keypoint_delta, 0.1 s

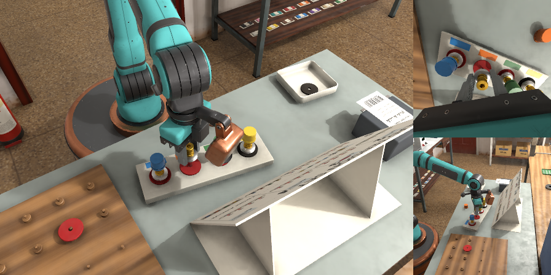R -44 589 456, 0 100 0, 57 0 82, 35. Camera 664, -1 76 65, 100 1 0

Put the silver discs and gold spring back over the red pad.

R501529501506499508495499491
